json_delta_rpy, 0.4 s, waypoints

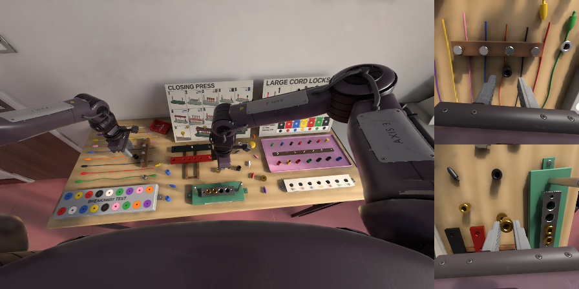R 418 -31 96, 1 0 -100, -100 -7 -1, 21. L 518 410 69, 0 0 -100, -100 -6 0, 38. Base. Head -2 56. Camera 127 0 695, 55 -2 -83, -3 -100 0

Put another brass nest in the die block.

{"right": {"position": {"x": -90.2, "y": 4.6, "z": -10.4}, "rotation": {"roll": -0.1, "pitch": 0.4, "yaw": 0.0}, "grip": 0.00}, "left": {"position": {"x": 0.3, "y": 0.2, "z": 0.2}, "rotation": {"roll": 0.1, "pitch": 0.0, "yaw": 0.0}}, "base": {"forward": 0.1, "left": -0.1, "turn_left": 0.0}, "head": {"pan": -0.1, "tilt": 0.0}}
